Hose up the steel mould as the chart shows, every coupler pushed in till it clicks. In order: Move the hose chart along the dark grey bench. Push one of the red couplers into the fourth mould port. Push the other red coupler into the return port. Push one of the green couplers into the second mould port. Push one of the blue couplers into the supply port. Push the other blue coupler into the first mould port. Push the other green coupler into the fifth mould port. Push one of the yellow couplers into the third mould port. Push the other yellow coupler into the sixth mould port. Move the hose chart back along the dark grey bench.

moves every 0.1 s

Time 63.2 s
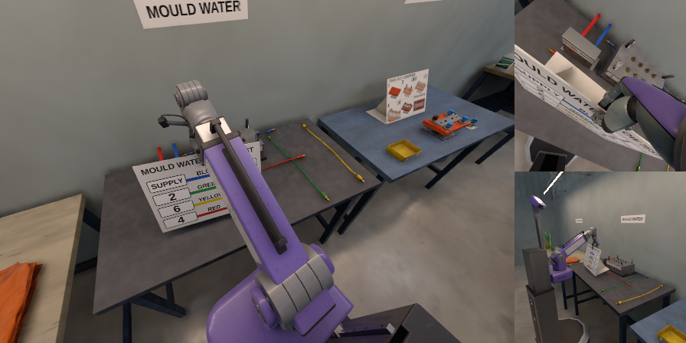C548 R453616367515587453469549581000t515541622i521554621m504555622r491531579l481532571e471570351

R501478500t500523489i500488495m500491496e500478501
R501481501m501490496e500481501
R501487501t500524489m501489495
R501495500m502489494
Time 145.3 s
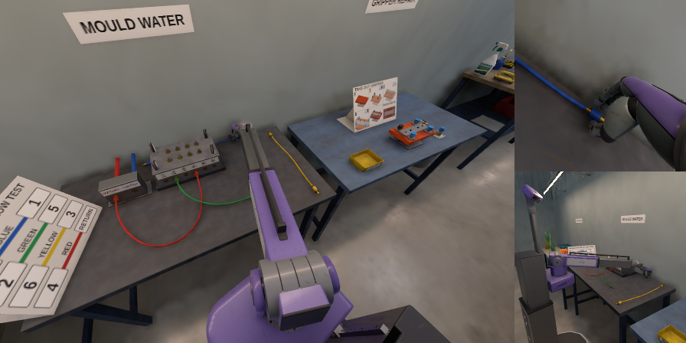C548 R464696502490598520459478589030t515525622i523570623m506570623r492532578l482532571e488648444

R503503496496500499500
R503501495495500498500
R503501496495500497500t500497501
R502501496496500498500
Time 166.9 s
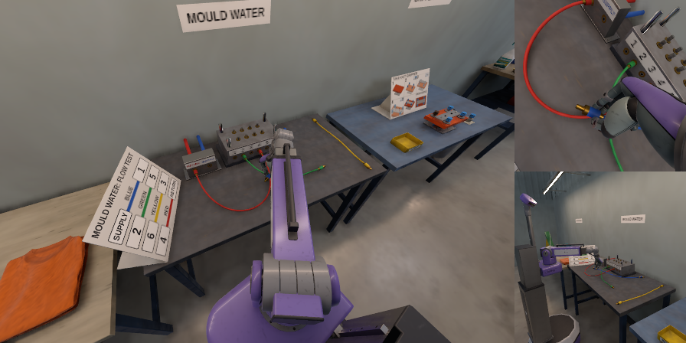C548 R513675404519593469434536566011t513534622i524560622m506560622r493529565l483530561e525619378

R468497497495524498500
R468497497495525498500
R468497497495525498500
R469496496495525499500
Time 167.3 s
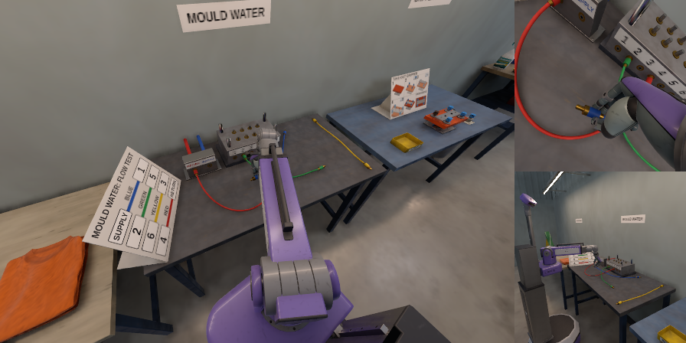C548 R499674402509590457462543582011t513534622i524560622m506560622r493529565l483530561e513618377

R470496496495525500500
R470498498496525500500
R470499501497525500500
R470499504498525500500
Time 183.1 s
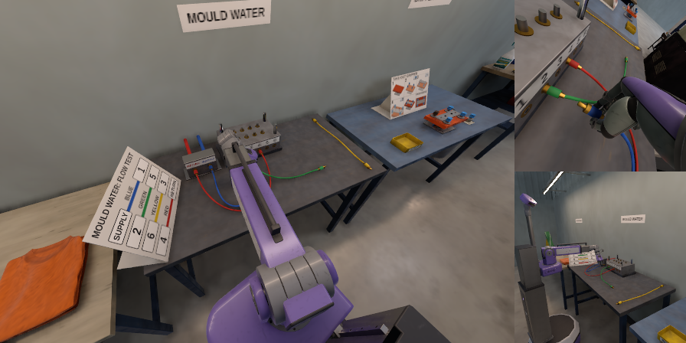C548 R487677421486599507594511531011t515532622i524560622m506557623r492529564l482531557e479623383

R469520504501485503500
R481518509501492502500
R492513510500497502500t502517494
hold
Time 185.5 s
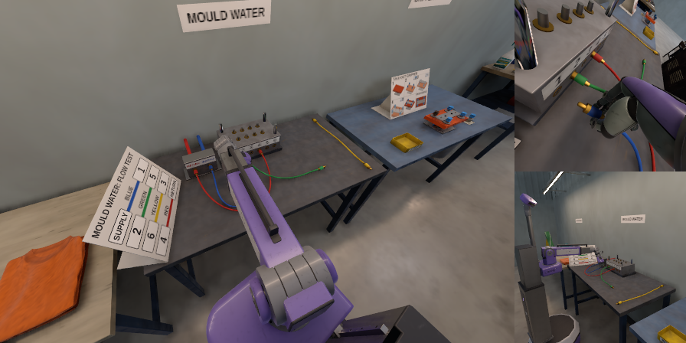C548 R480684424483598506590514541011t515532622i524560622m506558623r492529565l482530561e475629384

R493503513496504498500
R491503518495505498500
R491501518496504498500
R493499515
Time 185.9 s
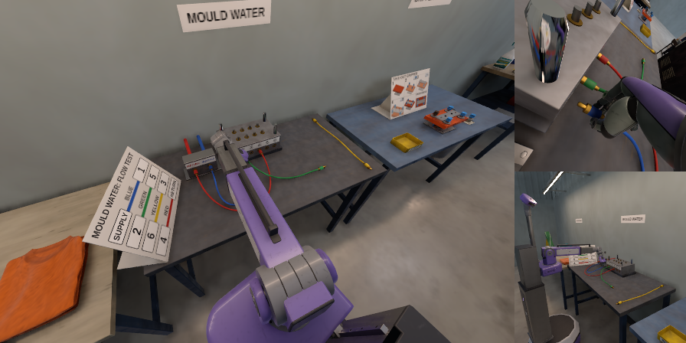C548 R476686430486599501593513535011t515532622i524560622m506558623r492529565l482530561e469630394

R495498511499501500500
R496498507
R497499506500500500500
hold
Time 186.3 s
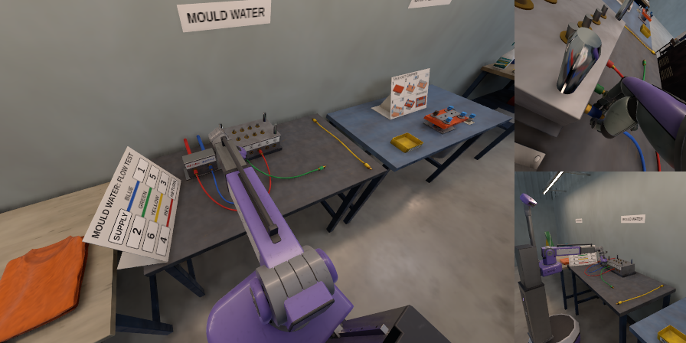C548 R474685434486599500593513534011t515533622i524560622m506558623r492529565l482530561e467630399

R500499501
hold
hold
R498499502
R496498505
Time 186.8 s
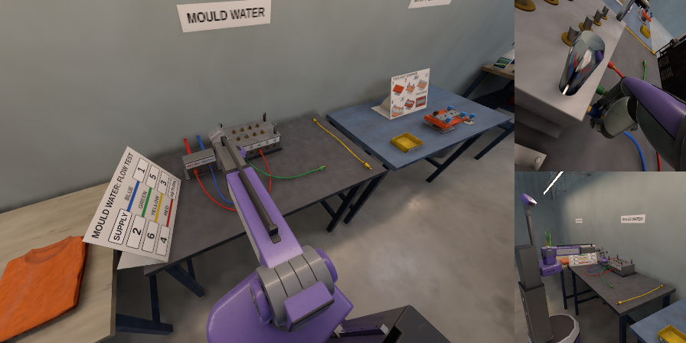C548 R474685435486599500593513534011t515533622i524560622m506558623r492529565l482530561e466630399

R495499507
R494499509500499500500
R493500509l501499504
R493500510
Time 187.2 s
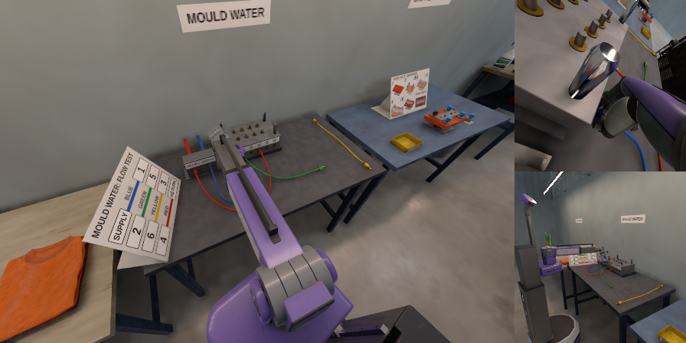C548 R472685438487599499593513534011t513534622i524561623m506558623r492529565l482530562e464630403

hold
R496500506l502500504
hold
Rl502500504
R496500505
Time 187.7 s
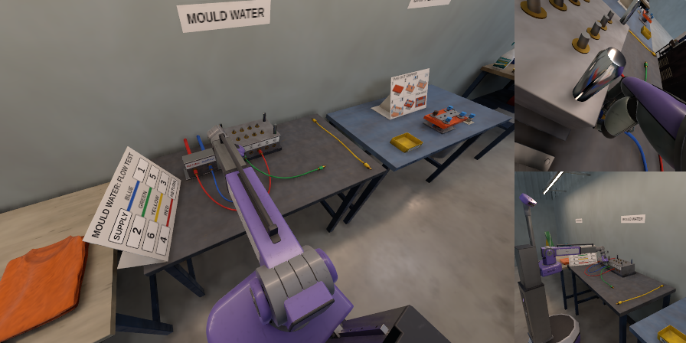C548 R472685439487599499593513534011t513534622i524561623m505559623r492529563l483528568e464630404

R498500500
R500500495
R500500495
R500500496l501500503
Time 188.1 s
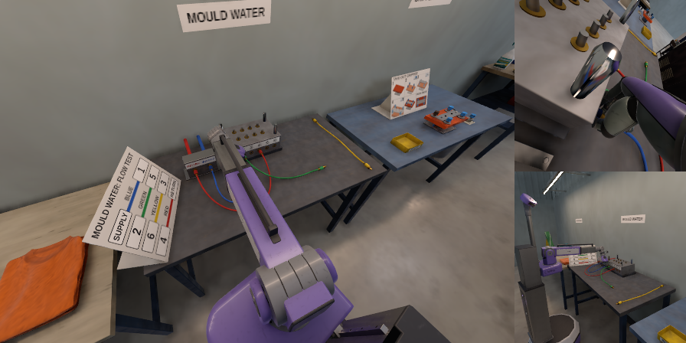C548 R472685437486599500593513535011t515534622i524562623m506559623r492529563l483528569e465630401

hold
Rt501515495
Rt500499500i499500500m500503499r499501511l500505499
R499499499t499495500i500504500m500508499
R498499500t499491500i500511501m500512499
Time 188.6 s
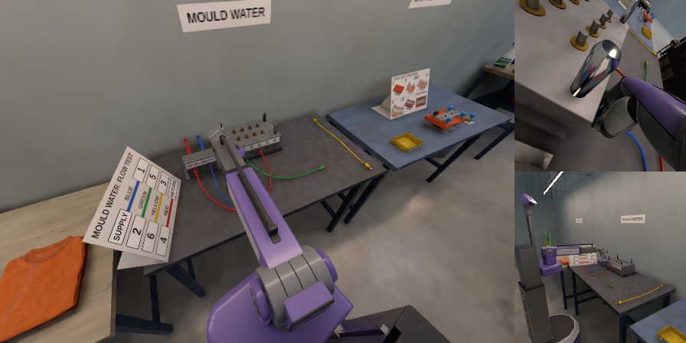C548 R472686437486599500593513535015t515533622i524564623m506562623r492529570l481531572e465630401

Rt500488500i500510500m500514500r500501504l501501500
Rt500492500i500508499m500508500r500501503l501500499
Ri500502499m500503500r500501503
R501497499m500499500r500501503
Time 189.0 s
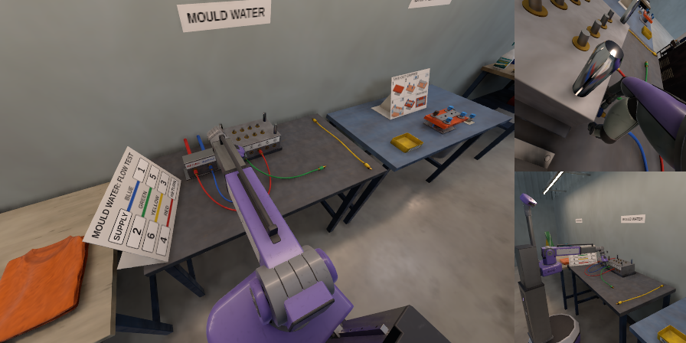C548 R472686437486599500593513535036t515523622i524574623m506574623r492530574l481532572e464630401

R504486493r499501503
R509475487500501500500r499501503
R522473486501506500500
R536479491501511499500
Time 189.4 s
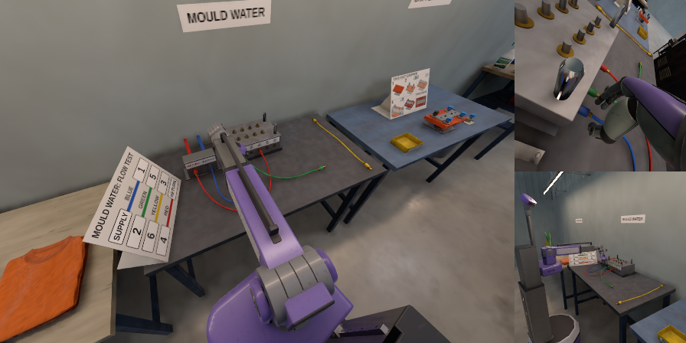C548 R476678433486599501594513532036t515522622i524573623m506573623r491532577l481532571e468623398

R551489497501517498500
R561498501501522497500
R564502503501524497500
R564502503501525497500
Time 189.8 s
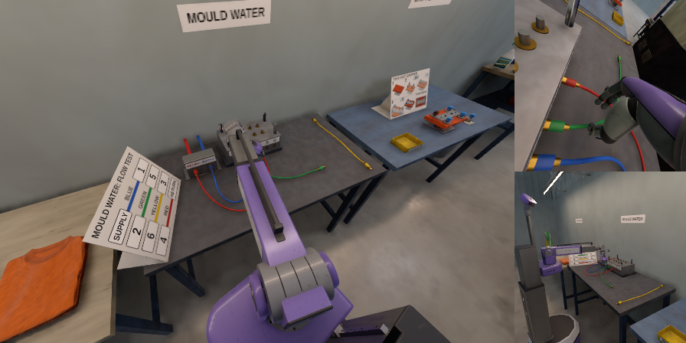C548 R499675433490599506599510504036t515522622i524573623m506573623r491532578l481532571e484622402

R566502503501525497500
R567502502501525496500
R565503502500524496500
R565503502500524496500
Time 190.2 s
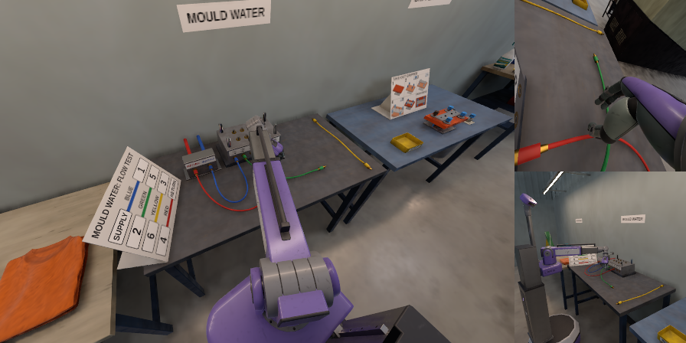C548 R526676435497599510595506469036t515522622i524573623m506573623r491532578l481532571e504624410

R566501502500525496500
R566500502500525496500
R567501502499525496500
R567503502499524496500
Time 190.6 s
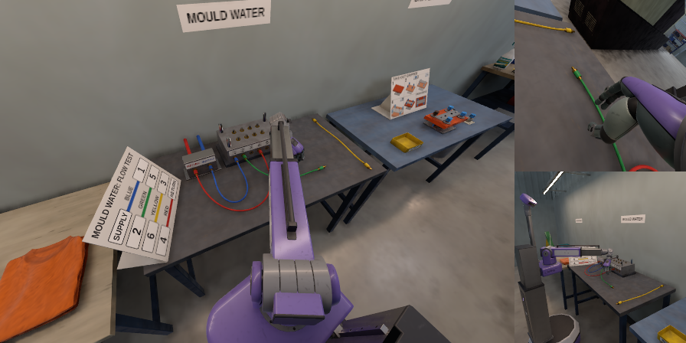C548 R554677436505599509578502437036t515522622i524573623m506573623r491532578l481532571e527625421

R566504502499524496500
R565504501499524497500
R561508501499522497500
R554512500499519497500
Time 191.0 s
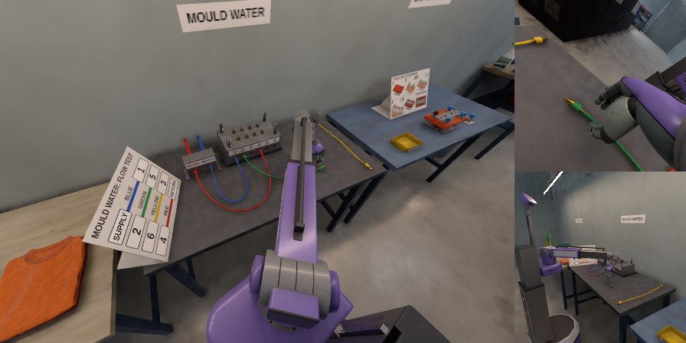C548 R581680437511599505552498415036t515522622i524573623m506573623r491532578l481532571e553629432

R534518500499513498500
R515519500499506499500
R503513500
hold
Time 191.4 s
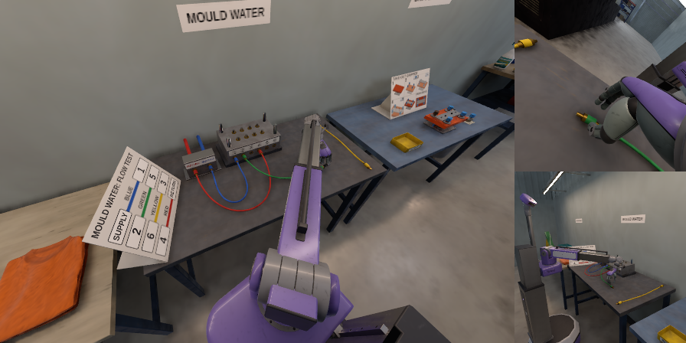C548 R591687437513599502541496409036t515522622i524573623m506573623r491532578l481532571e563635436

hold
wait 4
R499499499
hold
R499499499
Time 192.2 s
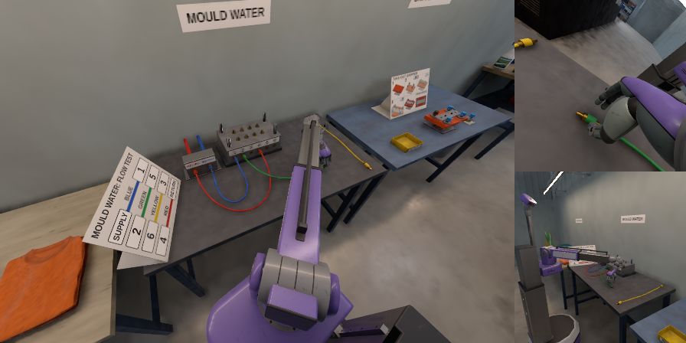C548 R590687437513599502542496409036t515522622i524573623m506573623r491532578l481532571e563636436

hold
hold
R496511496500498500500
R493523493500496500500
R493527494500496500500
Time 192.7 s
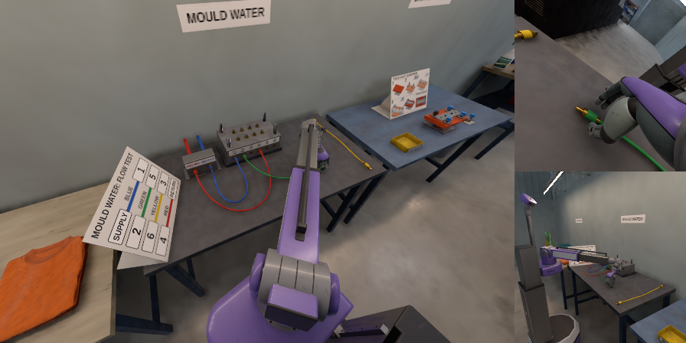C548 R589693435513599502545496411036t515522622i524573623m506573623r491532578l481532571e561640434

R497521498
R499512499
R500504499
hold
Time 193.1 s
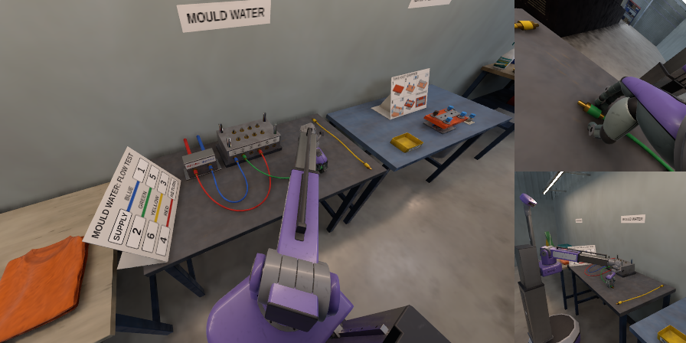C548 R588697435513599503546496411036t515522622i524573623m506573623r491532578l481532571e560645433

hold
Rt500503500i500499500m500497500
R500502500t500507500i500495500m500494500
R499502500t500510500i500492500m500491500
Rt500512500i500491500m500489500
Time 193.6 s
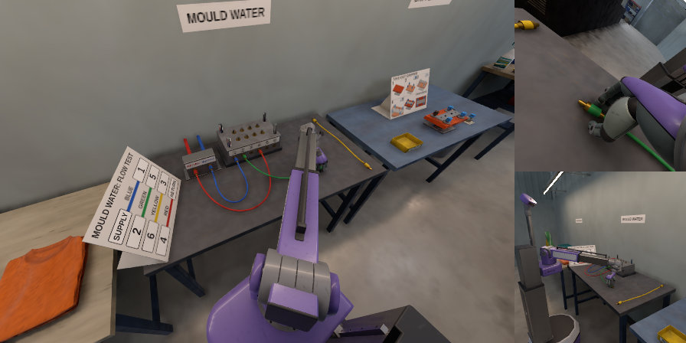C548 R588697436513599503546497411025t515526622i524567623m506565623r491532578l481532571e560644433

Rt500512500i500491500m500491500
Rt500507500i500492499m500496500
Rt500502500i500497500m500497500
R501502499t501511496i499498500m500495498r500499499l501500499
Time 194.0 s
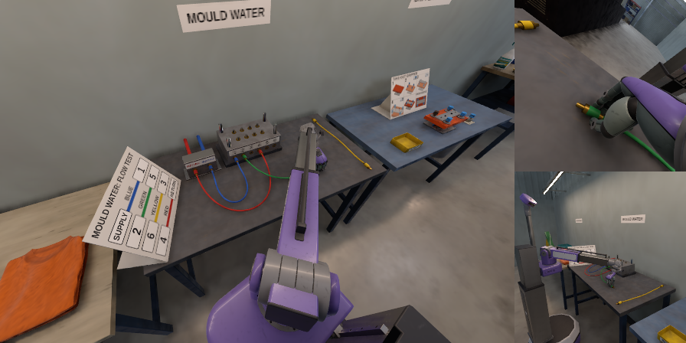C548 R588697436513599503546497411014t515531623i524562623m506559623r491532578l481532571e560644433

Rt502523490i498492498m499490495r500499496l502499496
Rt504531484i497486495m499486492
Rt503530485i497484495m499484492r500499496l502500496
Rm499484493r500499496l502500496
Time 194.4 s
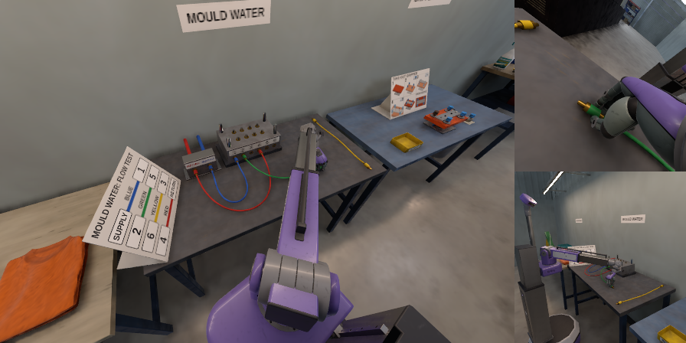C548 R588697436513599502546496411011t516535621i523562623m506558622r491531574l482531567e560645433

Rr500499496l502500496
Rr500499496l501500496
Rr500499496l501500496
hold
Rt503527487m501486494r500499496l501500496
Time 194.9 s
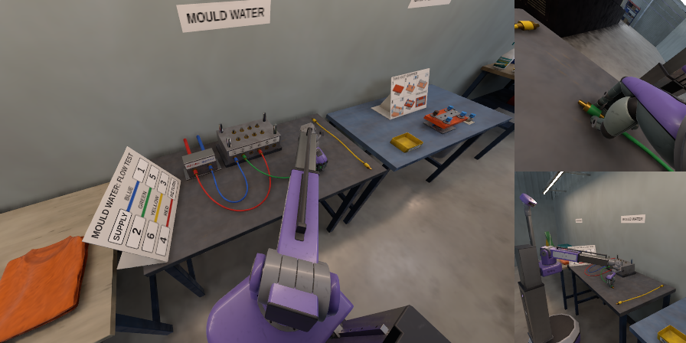C548 R588697436513599502546496411011t516535621i522563623m504558622r491529569l483531560e560645434

R499493499i499485496r500500496
R500479499t503526488r500500496
R497467499501498500500r500500496
R491461499501493500500t502519492i499489497m501489495r500500496
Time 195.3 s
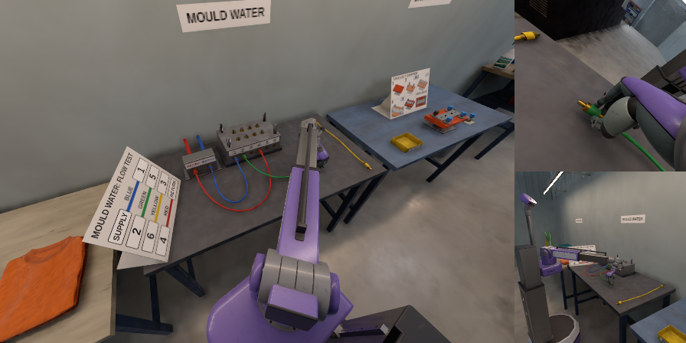C548 R588690435513599503547496412011t516534621i523562623m504558623r492529566l483531557e559638433

R480469500501486501500t501517494i499490498m501490496
R471483501502480501500t501516494i499491498m501491496
R465494501502477501500
R465497501502476502500t501518494i499491498m500490496
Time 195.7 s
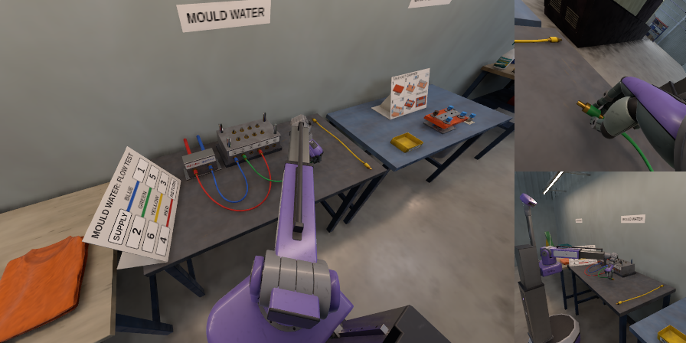C548 R575682436510599509571499430012t515533622i524561623m506558623r492529565l483531556e547630425

R465497501502475502500t502520493i498490498
R465496500502475503500t502521492i498490497m499489495
R464495500502475503500
R464496501502475503500t502520492
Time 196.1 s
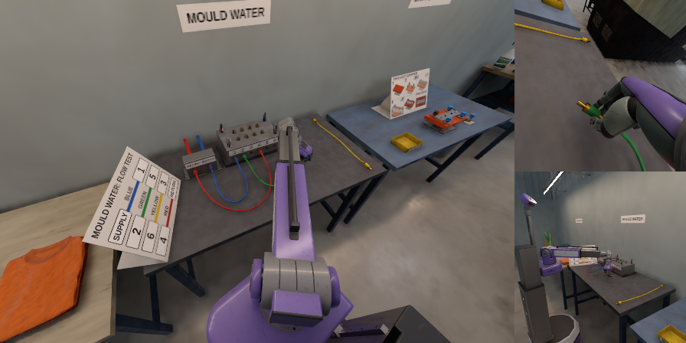C548 R561680437502599513592504460012t515533622i523561623m506558623r492529565l483531556e533628414

R464496501501475503500t502521492l500500501
R464497502501475503500t502523491i498489497m500488494
R465497503501476503500t502523490i498488497
R465497503501475503500t502521491i499489497
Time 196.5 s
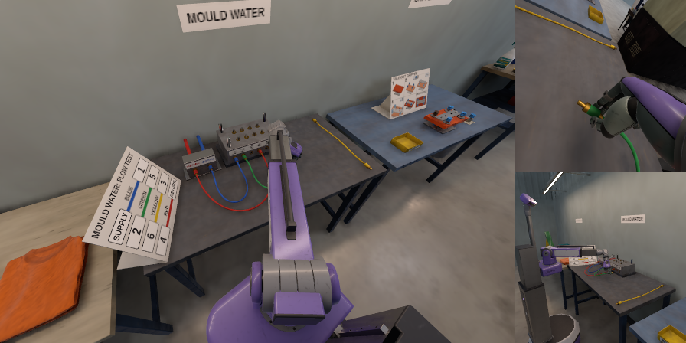C548 R545679438493599513600507495011t516534622i523562623m507558623r492529564l483531556e522626405

R465496503500475503500t502523490
R465495504500475504500t502522491m499488495
R466497506500476504500t502521492m499489495
R467502507500478503500
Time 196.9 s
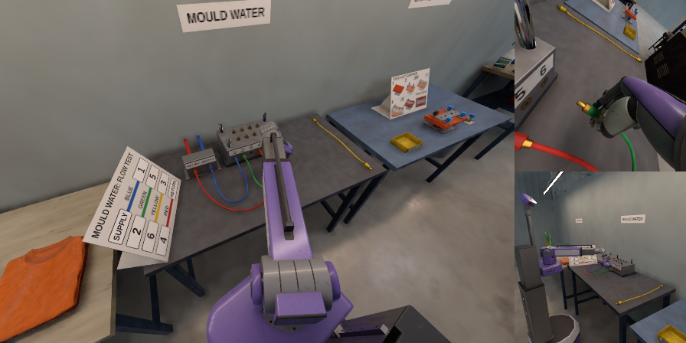C548 R531678440485599508595512530011t516534622i524561623m507559624r492529564l483531556e515624399

R472509510500484502500
R481515513500491501500
R490514511500497501500
R496507505
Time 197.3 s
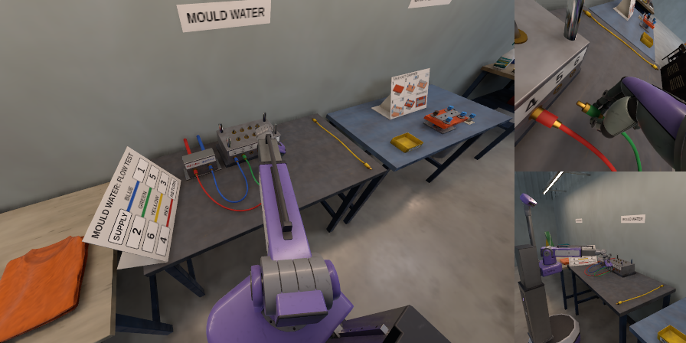C548 R523684445483598506590513541011t516533622i524561623m507559624r492529564l483531556e510629402

R499501500500500501500
R500499499t501515494i498493498m498491496
hold
hold
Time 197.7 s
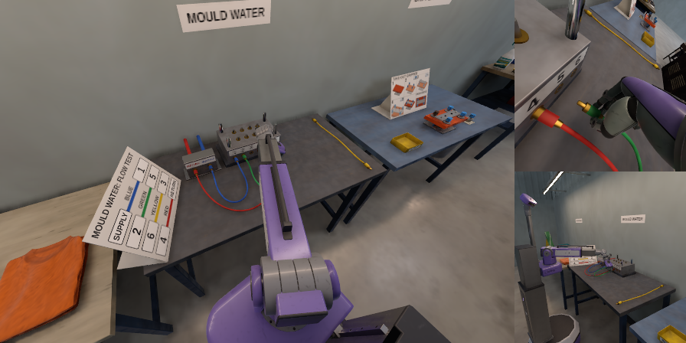C548 R523684445482598506590514541012t515533622i524562623m506559624r492529564l483531556e510629402

Rt501516494i499492498
R501499499t502518494i499491498m500490496
Rt502518493m500490495
R501499500
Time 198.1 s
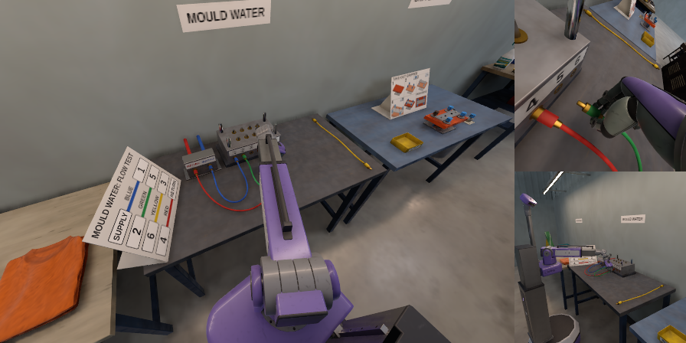C548 R523684445482598506590514541012t515533622i524561623m507559624r492529564l483531556e511629402

Rt501517494
hold
Rt501516494i498492498m499491496l501500505
hold
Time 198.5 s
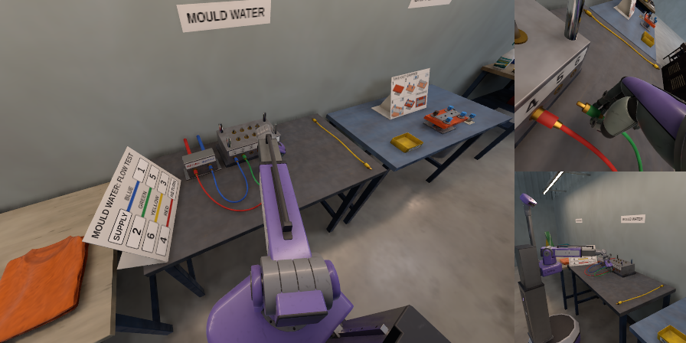C548 R523684445482598506590514541012t515533622i524561623m507559623r492529564l483531558e511629402

hold
Rl501500504
hold
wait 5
R498499507498501499500
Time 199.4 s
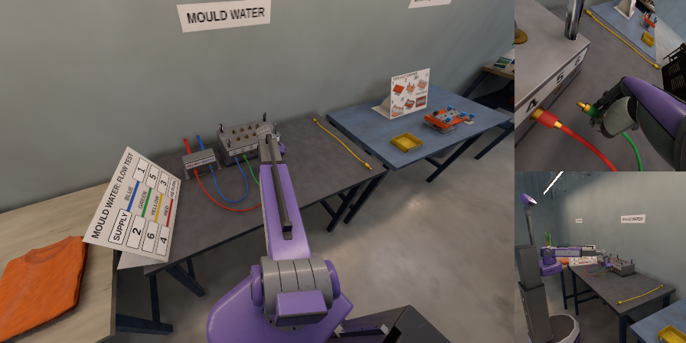C548 R523684445482598506590514541012t515533622i524561623m507558623r492529565l482531560e511629402

R496499515496502498500
R494501520495502498500
R494501519497501498500
R495501515499501499500
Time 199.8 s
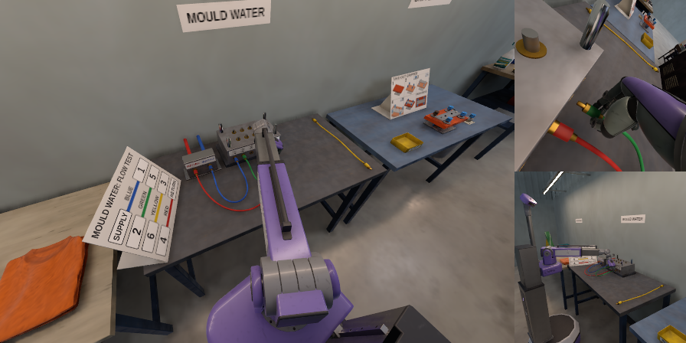C548 R521685452486599501591513538012t515533622i524561623m507559623r492529565l482531560e507629412

R496500510
R497499507
R497499506
hold
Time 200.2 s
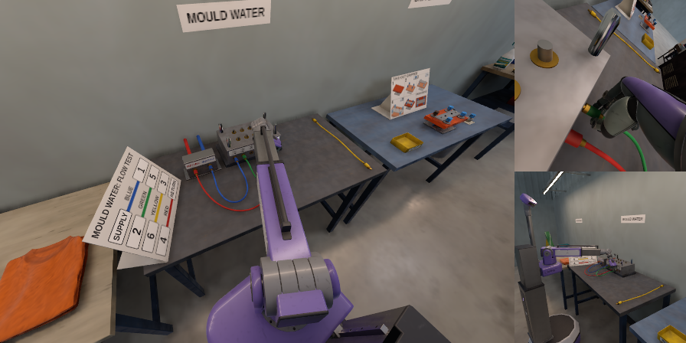C548 R520685456486599501592513538012t515533622i524561623m507559623r492529565l482531560e506629416

R500499501
hold
R500499500
hold
R499499501
R498499504
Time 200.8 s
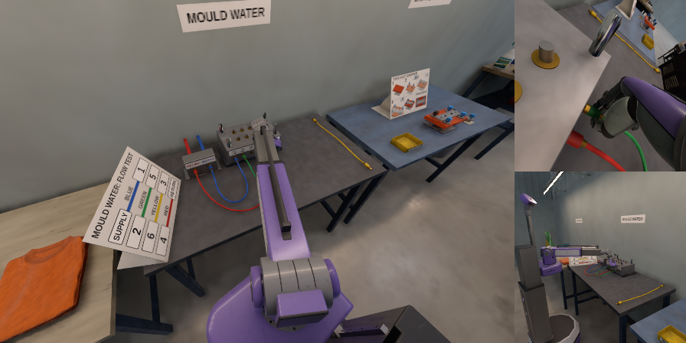C548 R520685456486599501592513538012t514533622i524561623m507559623r492529565l482531560e505629417

R496500507
R494500509
R493500511l501499503
R492499513
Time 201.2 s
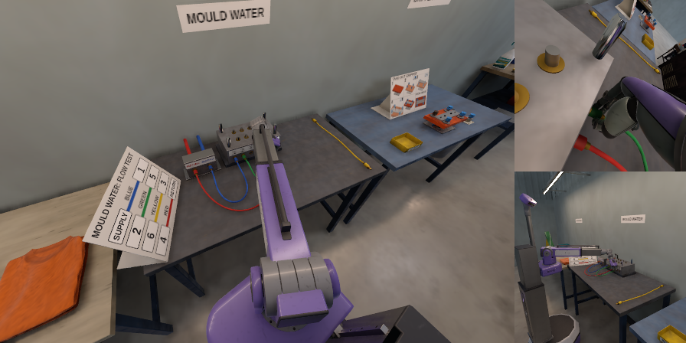C548 R518685459486599500592513537012t511534622i523561623m506559624r492529565l482530560e504630420

R492499513l501499504
Rl501500504
hold
Rl502500504
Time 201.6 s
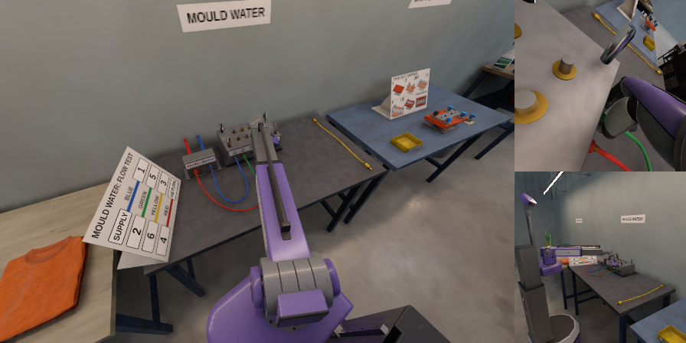C548 R517685461486599500592513538013t511533622i523561622m507561624r492529563l482529564e503629422

hold
R500499499
R500499496
R501499496
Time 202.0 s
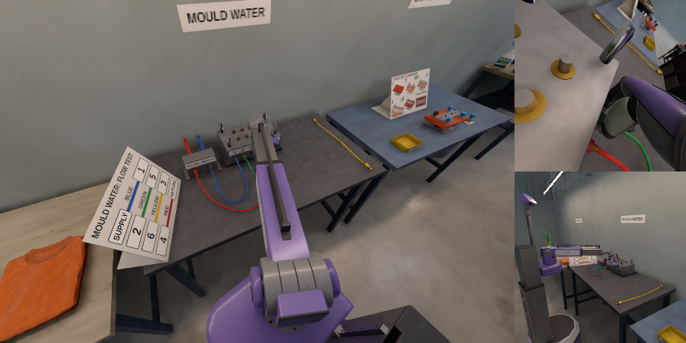C548 R517685460486599501592513538013t512533622i523561623m507561624r492529563l482529567e503629421

R501499497
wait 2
Rt502511497i499495499m499492497l501500501
Rt500503499i500499499m500498499l500500501
Rt500499500i500501500m500501500l500500499
Rl500500499
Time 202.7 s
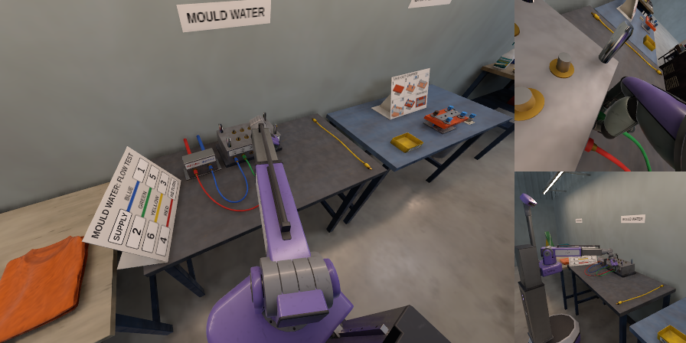C548 R517685460486599501592513538016t513531623i524562623m508562624r492529563l481528567e503629421

Rt500499500i500501500m500501500
Ri500501500
Rt500496499i500504500m500504499
Rt501494499i500507500m499508499r500500503l501501501
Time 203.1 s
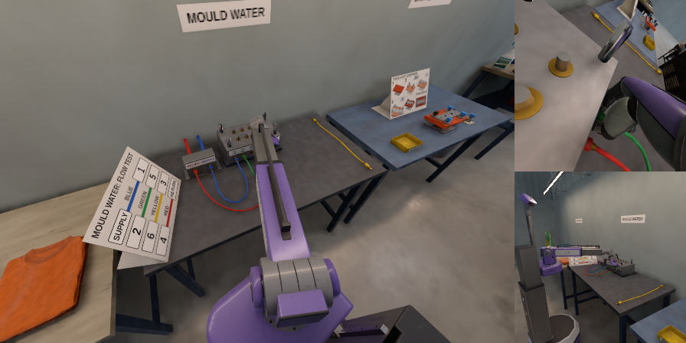C548 R517685460486599501592513538021t513529622i524565623m507565624r492529562l481528567e503629421

Rm499507499r500501510l501502501
Rt501497500m499503499r500501508
Rt501500500i500501500l501501501
Rr499501503l501501501
R500499498r499501503l501501501
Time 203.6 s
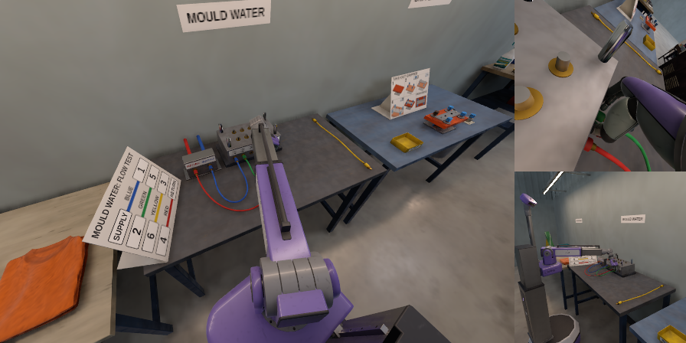C548 R517685460486599501592513538029t515525622i524570623m506570623r492530571l481530569e504629421

R501499497502499501500
R502499495503498502500r500501503l501501501
R503499493504498502500r500501503l501502501
R502498494504498502500r500501503
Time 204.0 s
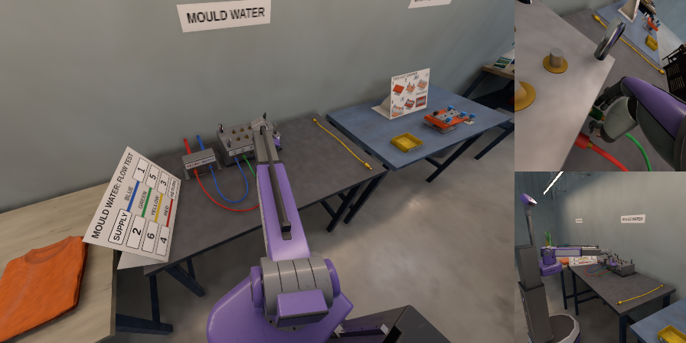C548 R518685458483598505590513541029t515526622i524570623m506570623r492531575l481532570e505629417

hold
Rr500500502
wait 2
Rt500502500i500499500m500497500r500500501
R501499499t500505500i500495500m500494500
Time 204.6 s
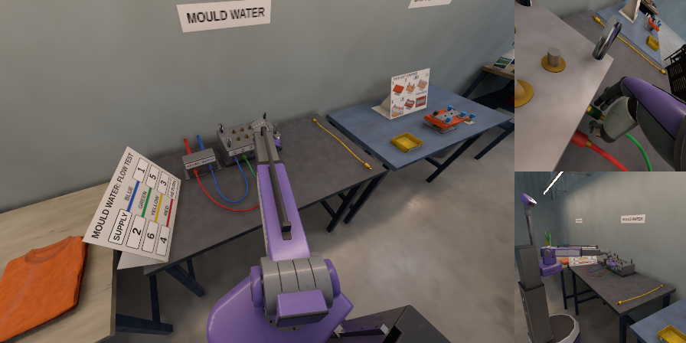C548 R518684458482598506590514541029t515526622i524570623m506569623r492531577l481532570e506629415

Rt500508500i500492500m500491500
Rt500510500i500490499m500495500
Rt500503500i500495500m500495500
Ri500499500m500498499
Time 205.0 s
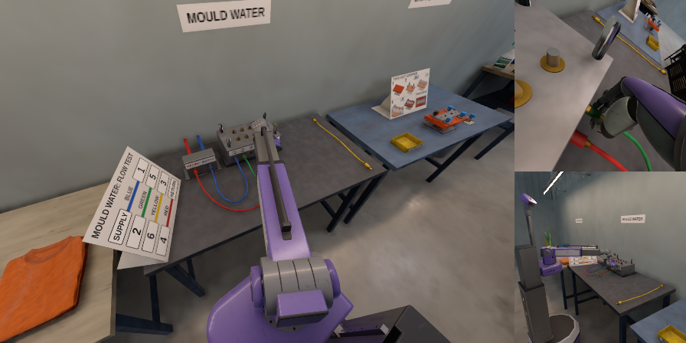C548 R518684458482598506590514541016t515532622i524563623m506562623r492531578l481532570e506629415

Rt502512495i498494499m499492497r500499497l501499498
Rt503524489i498488497m499487494r500499496l502499496
Rt504529485i497485495m499485492r500499496
Rt504527486i498485495m500486493r500499496l502500496
R501499500t504528487i497483495m500486494r500499496l502499496
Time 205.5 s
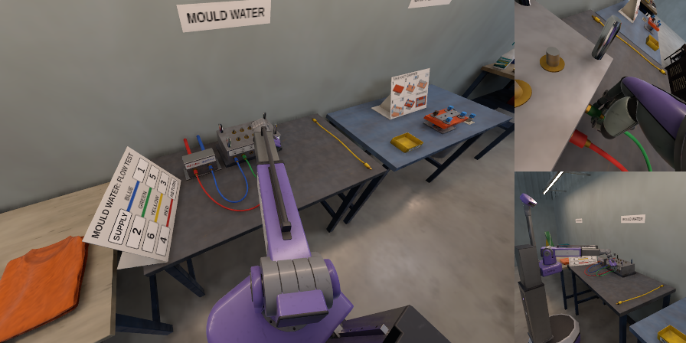C548 R518684458482598506590514541011t515535621i523563623m506559622r492530574l483531566e506629415

Rr500499496
Rm499485493r500499496l501499496
R500500500i498483495r500499496l501499496
hold
